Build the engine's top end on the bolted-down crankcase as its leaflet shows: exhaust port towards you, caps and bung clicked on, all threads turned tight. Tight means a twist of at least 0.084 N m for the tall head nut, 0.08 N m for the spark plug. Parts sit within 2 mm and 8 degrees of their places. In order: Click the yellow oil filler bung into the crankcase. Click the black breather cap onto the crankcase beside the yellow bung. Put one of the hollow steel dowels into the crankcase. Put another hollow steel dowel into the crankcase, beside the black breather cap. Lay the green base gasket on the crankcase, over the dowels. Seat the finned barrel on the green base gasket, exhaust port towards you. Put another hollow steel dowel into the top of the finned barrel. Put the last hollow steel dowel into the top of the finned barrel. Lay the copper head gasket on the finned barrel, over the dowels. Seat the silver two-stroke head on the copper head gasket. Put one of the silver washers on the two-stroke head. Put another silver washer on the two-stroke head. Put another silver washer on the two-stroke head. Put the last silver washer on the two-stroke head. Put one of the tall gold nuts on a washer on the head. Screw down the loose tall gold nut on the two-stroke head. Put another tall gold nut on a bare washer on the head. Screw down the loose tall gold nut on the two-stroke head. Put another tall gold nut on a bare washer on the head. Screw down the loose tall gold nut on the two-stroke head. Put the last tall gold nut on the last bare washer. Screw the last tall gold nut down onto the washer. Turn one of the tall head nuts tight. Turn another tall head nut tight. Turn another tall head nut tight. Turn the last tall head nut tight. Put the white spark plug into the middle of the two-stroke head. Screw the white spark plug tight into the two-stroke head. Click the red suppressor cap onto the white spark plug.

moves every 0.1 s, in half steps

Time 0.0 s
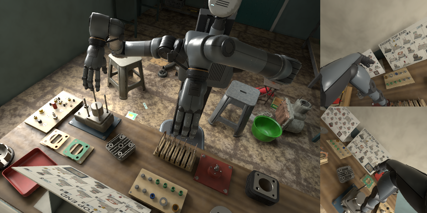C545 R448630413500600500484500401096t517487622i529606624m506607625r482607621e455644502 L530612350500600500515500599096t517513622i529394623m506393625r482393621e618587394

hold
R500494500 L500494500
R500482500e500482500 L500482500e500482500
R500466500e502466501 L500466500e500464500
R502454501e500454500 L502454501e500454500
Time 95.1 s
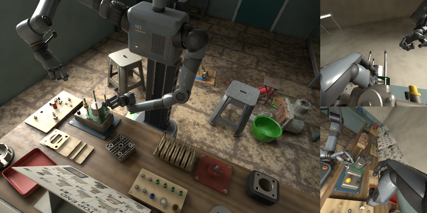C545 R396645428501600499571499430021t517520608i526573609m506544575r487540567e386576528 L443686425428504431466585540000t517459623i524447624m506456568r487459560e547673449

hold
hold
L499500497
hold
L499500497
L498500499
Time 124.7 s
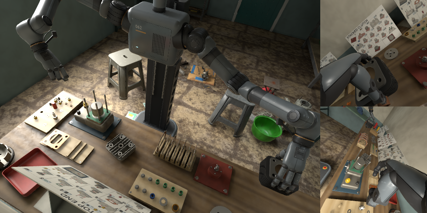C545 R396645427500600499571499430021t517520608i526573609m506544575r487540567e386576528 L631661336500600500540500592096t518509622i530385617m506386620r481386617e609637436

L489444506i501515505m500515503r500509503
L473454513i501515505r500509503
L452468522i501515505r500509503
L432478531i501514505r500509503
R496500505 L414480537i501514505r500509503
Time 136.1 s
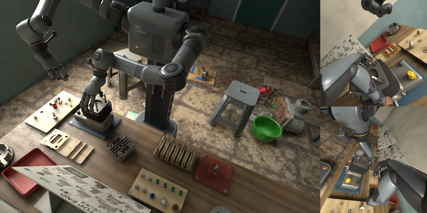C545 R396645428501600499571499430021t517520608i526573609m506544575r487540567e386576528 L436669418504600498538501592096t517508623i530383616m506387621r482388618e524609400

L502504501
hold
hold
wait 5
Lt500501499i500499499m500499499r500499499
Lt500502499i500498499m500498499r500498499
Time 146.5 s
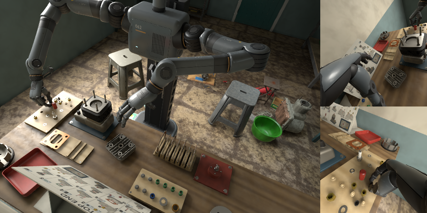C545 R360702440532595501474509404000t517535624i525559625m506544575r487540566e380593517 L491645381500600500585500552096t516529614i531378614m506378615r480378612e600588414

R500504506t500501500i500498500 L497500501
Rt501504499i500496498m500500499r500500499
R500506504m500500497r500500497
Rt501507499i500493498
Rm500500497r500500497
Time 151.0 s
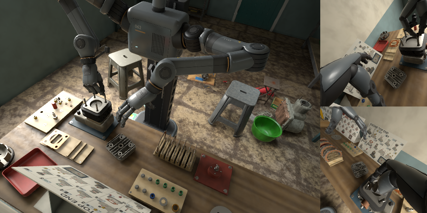C545 R445653419532595506492509401000t517536624i524557626m506544569r487541562e392559507 L491645381500600500585500552096t516529614i531378614m506378615r480378612e600588414

hold
hold
hold
R498502499
hold
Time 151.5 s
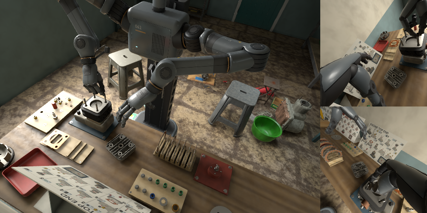C545 R445654419532595506492509401000t517536624i524557626m506544569r487541562e392560507 L491645381500600500585500552096t516529614i531378614m506378615r480378612e600588414

R500502500
hold
hold
R503500499
R506500496e495508496
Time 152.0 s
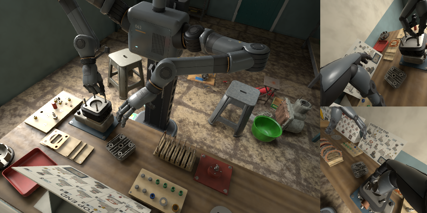C545 R445654419532595506492509401000t517536624i524557626m506544569r487541562e392560507 L491645381500600500585500552096t516529614i531378614m506378615r480378612e600588414

R505504498e493514495
R503508499e491516496
R502508501e494512498
Re498506499
hold
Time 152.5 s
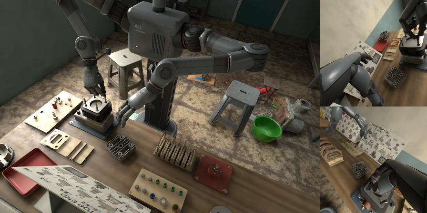C545 R446655419532595506491509401000t517536624i524557626m506544569r487541562e390562506 L491645381500600500585500552096t516529614i531378614m506378615r480378612e600589414

hold
hold
hold
R497498501e505490498
Rt500506498
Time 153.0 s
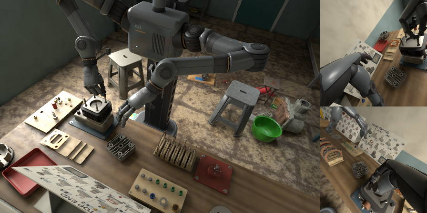C545 R446655419532595506492509401000t517536624i524557626m506544569r487541562e391562506 L491645381500600500585500552096t516529614i531378614m506378615r480378612e600588414

hold
hold
hold
R500508500
R502518501e489524496
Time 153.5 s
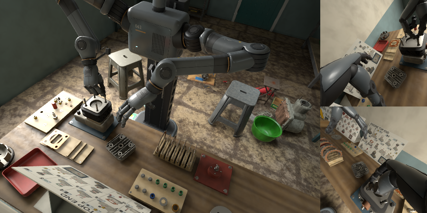C545 R446655419532595506492509401000t516536624i524557626m506544569r487541562e391562506 L491645381500600500585500552096t516529614i531378614m506378615r480378612e600588414

R500530500e481540494
R498538499e480546492
R500536500e482540491
R500526500e488532493
R500520500
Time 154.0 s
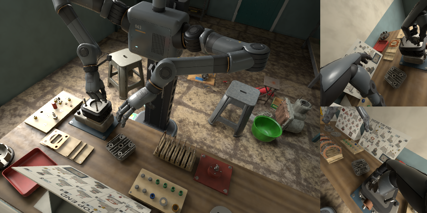C545 R446664419531595506491510401000t516536624i524557626m506544569r487541562e386572503 L491645381500600500585500552096t516529614i531378614m506378615r480378612e600588414

R500516500
Rt503506499
hold
hold
hold
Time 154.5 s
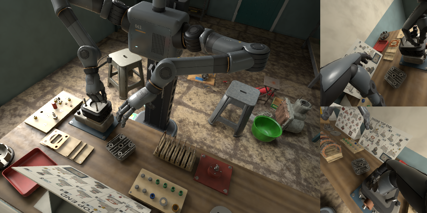C545 R446666419531595506491509401000t517536624i524557626m506544569r487541562e386574503 L491645381500600500585500552096t516529614i531378614m506378615r480378612e600588414

Rt501505498i499495498
Rt500502500i500498500
Rt500499500i500501500
Rt500499500i500501500
Rt500498500i500502500
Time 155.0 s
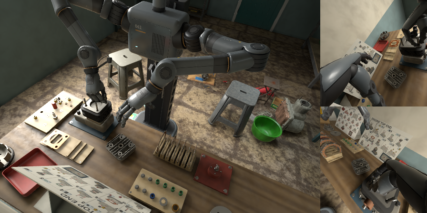C545 R446666419531595506491509401000t516535625i524558626m506544569r487541562e386574503 L491645381500600500585500552096t516529614i531378614m506378615r480378612e600588414

Rt500497500i500503500
Rt501495500i501505500m500500501r500500501
Rt501495499i501504499m500500503r500499503
Rt500497499m500500504r500499504
Rt500499499m500500504
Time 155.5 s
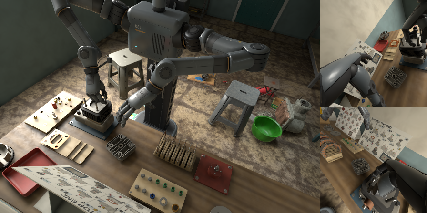C545 R446666419531595506491509401007t517530624i525563625m506544571r487541563e386574503 L491645381500600500585500552096t516529614i531378614m506378615r480378612e600588414

Rr500500502
Ri500499500
Rm500500501r500500501
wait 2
Re497510503
Re489526511
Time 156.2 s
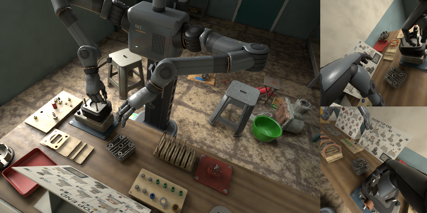C545 R446666419531595506491509401007t517530623i525562625m506544575r487540566e385574503 L491645381500600500585500552096t516529614i531378614m506378615r480378612e600588414

R500500500e489538513
R500500500e487540516
Re487540516
Re490540513
R502500501e490540513
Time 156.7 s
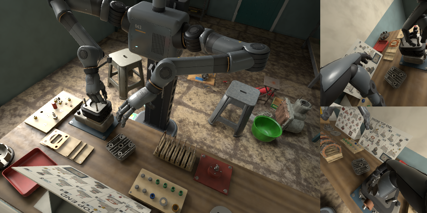C545 R446666419531595506491510401007t517530623i525562625m506544575r487540566e382585507 L491645381500600500585500552096t516529614i531378614m506378615r480378612e600588414

Re493544512
R500498500e491540516
R500498500499500497500e493538517
Re497544514
R501500498500500500500e496546511
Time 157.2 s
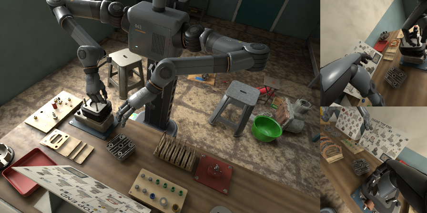C545 R446666419532595506491509401007t517530623i525562625m506544575r487540566e380596511 L491645381500600500585500552096t516529614i531378614m506378615r480378612e600588414

Re498546510 Le498502499
Re501550509
Re501554513
Re504556512
Re506558513
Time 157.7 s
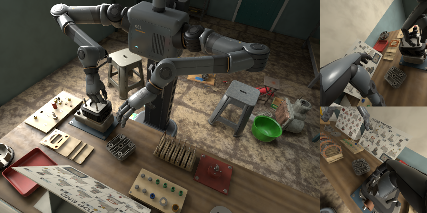C545 R446666419532595507491510401007t517530623i525562625m506544575r487540566e380610514 L491645381500600500585500552096t516529614i531378614m506378615r480378612e600589414

R500498500e510564513
Re515572512
Re520576510
R500500500e525576508
Re534582507
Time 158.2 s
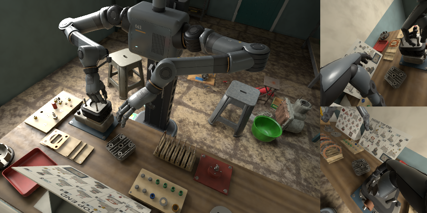C545 R446666419532595507491510401007t517530623i525562625m506544575r487540566e385629517 L491645381500600500585500552096t516529614i531378614m506378615r480378612e600588414

R499498497e541588506
Re547586501
R500500500497500501500e556582501
R500500500e564580497
R500494500500500500500e558564491
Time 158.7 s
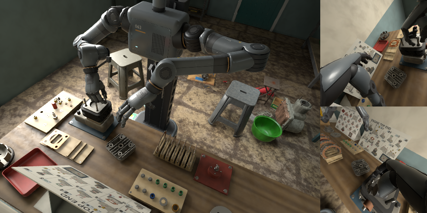C545 R446666419532595506492509401007t517530623i525562625m506544575r487540566e399652518 L491645381500600500585500552096t516529614i531378614m506378615r480378612e600589414

R500480500e527528485
R500462500e502500479
R499446502
R494442504
R481452510501500503500
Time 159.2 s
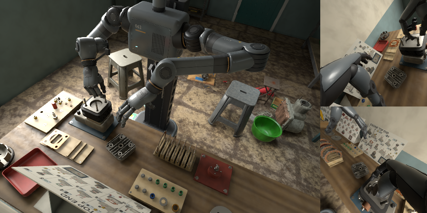C545 R446655419532595506491509401007t517530623i525562625m506544575r487540566e401654512 L491645381500600500585500552096t516529614i531378614m506378615r480378612e600588414

R458470518500498504500
R426490529498498506500
R402506541499498508500
R388510548498496510500
R384512548498496510500
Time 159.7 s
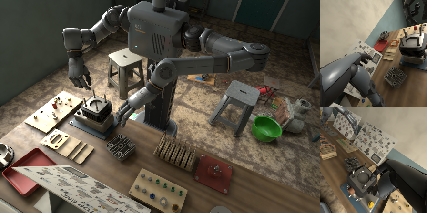C545 R428652427527596506493508401007t517530623i525562625m506544575r487540566e399651526 L491645381500600500585500552096t516529614i531378614m506378615r480378612e600588414

R384512548498496510500e511496565
R385512545498496510500e512498552
R385512545498496510500e510494545
R387516545498496510500e509492538
R394526544498496510500e511496532
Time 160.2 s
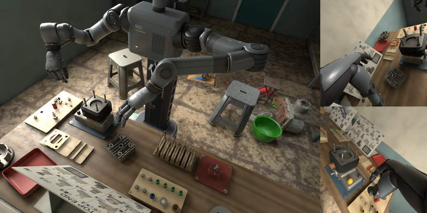C545 R393656441517598503497504400007t517530623i525562625m506544575r487540566e402650540 L491645381500600500585500552096t516529614i531378614m506378615r480378612e600588414

R405544540498496510500
R421566531499498508500
R436586526500498506500
R447602520
R457602515500500504500
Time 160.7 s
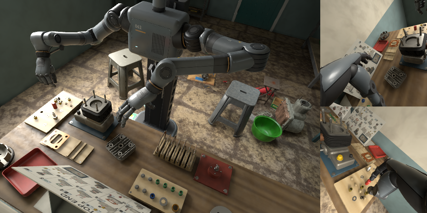C545 R371675450511599503499503400007t517530623i525562625m506544575r487540566e407652546 L491645381500600500585500552096t516529614i531378614m506378615r480378612e600588414

R472588510499500504500
R484568507499500504500
R495550502
R500532500
R500514500
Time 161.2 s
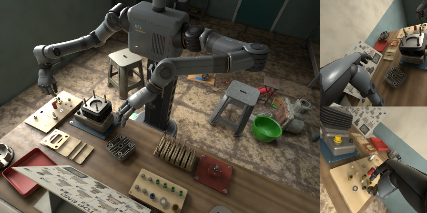C545 R367693452509600502499502400007t517530623i525562625m506544575r487540566e411655547 L491645381500600500585500552096t516529614i531378614m506378615r480378612e600588414

hold
hold
R506510502499498502500t500501500i500499500
R509522504501498503500t500503500i500496499
R509528506t501510497i499489496m500500498r500500498
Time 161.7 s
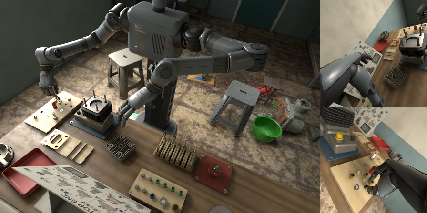C545 R368696452508600503500503400005t517530623i525561625m506544575r487540566e412655548 L491645381500600500585500552096t516529614i531378614m506378615r480378612e600588414

R505528504t500501500i500498500m500501500r500500501
R502526501i500503501m500500501r500500501
R502522501m500500501r500500501
R500512500
R500504500
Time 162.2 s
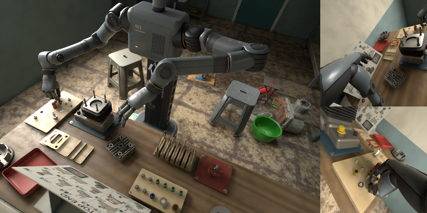C545 R369702453508600503500503400004t517532623i525560625m506544575r487540567e413657548 L491645381500600500585500552096t516529614i531378614m506378615r480378612e600588414

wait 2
Rt500502500i500498500
Rt500504500i500496500
Ri500495500
Rt500504500i500495500
Rt500501500i500498500
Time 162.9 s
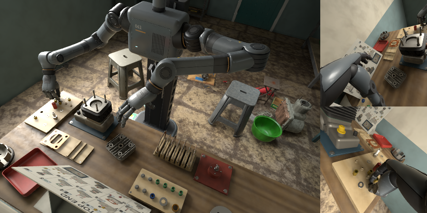C545 R369702453508600503500503400000t517534624i524557625m506544575r487540567e414657548 L491645381500600500585500552096t516529614i531378614m506378615r480378612e600588414

Rt501503499i500497498m500500498r500500498
Rm500500497r500500497
Rt501506499i500495499m500500497
Rm500500497r500500497
Rt500505499m500500497
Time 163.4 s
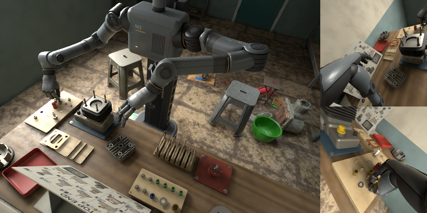C545 R369702453508600503500503400000t517535624i524557626m506544571r487540563e414657548 L491645381500600500585500552096t516529614i531378614m506378615r480378612e600588414

Rr500501498
R500498500
R500488500
R500476500
R500462500
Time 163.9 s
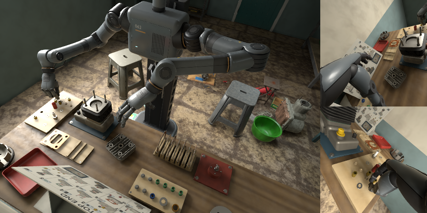C545 R368699453508600503500503400000t516536624i524557626m506544569r487541562e413656548 L491645381500600500585500552096t516529614i531378614m506378615r480378612e600588414

R502454501
R507452499
R514454491
R533454477
R554452461
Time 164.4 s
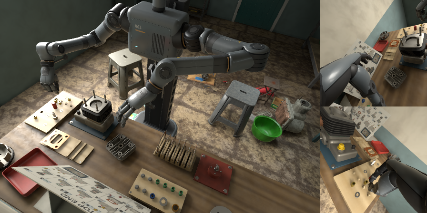C545 R372686450508600503500503400000t516536624i524557626m506544569r487541562e411654548 L491645381500600500585500552096t516529614i531378614m506378615r480378612e600588414

R571448451e493508474
R581444444500498500500
R584444441
R584442441
R584442441500500500500t502504499i499494498
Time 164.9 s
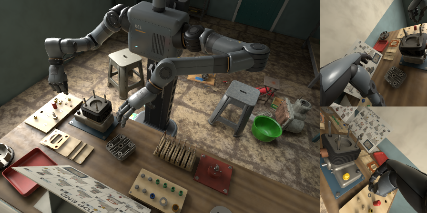C545 R394672435507600503501503400000t516536624i524557626m506544569r487541562e406655538 L491645381500600500585500552096t516529614i531378614m506378615r480378612e600588414

R583444443
R585442443
R583442443 L500500500
R579446443e489496409
R572452449
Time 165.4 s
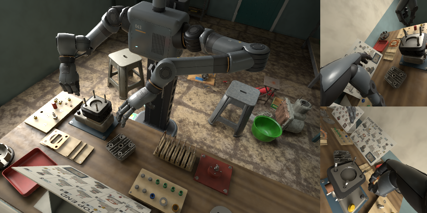C545 R416656418507600503500503400000t517535624i524557625m506544569r487541562e401654517 L491645381500600500585500552096t516529614i531378614m506378615r480378612e600588414

R557464460
R538480474
R520498488
R505510498
R500512500
